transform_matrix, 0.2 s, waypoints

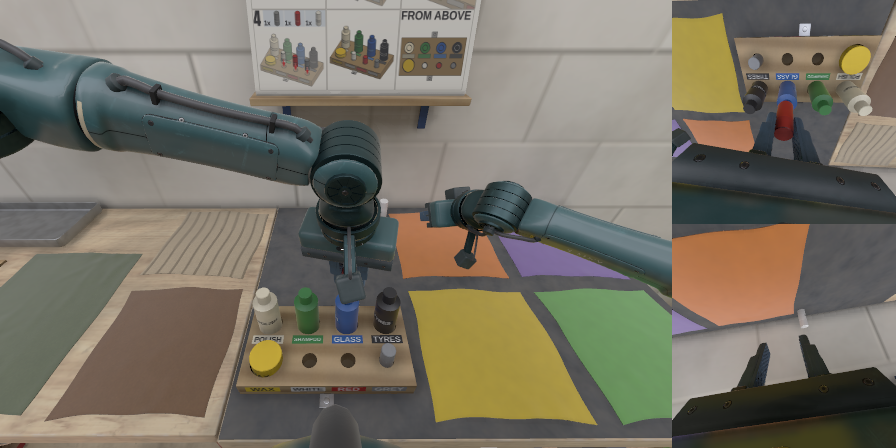R 608 -218 989, 76 10 -64, -14 99 0, 42. L 393 -21 1038, 20 -5 -98, 24 97 0, 23. Base. Head 0 39. Camera 115 0 1364, 78 0 -63, 0 -100 0
right matrix: -0.637 -0.138 0.759 0.608 -0.090 0.990 0.105 -0.218 -0.766 -0.002 -0.643 0.989; gripper: 0.042
left matrix: -0.950 0.237 0.204 0.393 0.231 0.971 -0.052 -0.021 -0.211 -0.002 -0.978 1.038; gripper: 0.023
base: 0.000 0.000 0.000
head: -0.001 0.681

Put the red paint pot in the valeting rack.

right matrix: -0.636 -0.138 0.759 0.608 -0.090 0.990 0.105 -0.218 -0.766 -0.002 -0.643 0.989
left matrix: -0.965 0.160 0.207 0.358 0.156 0.987 -0.036 -0.021 -0.210 -0.002 -0.978 1.030; gripper: 0.000
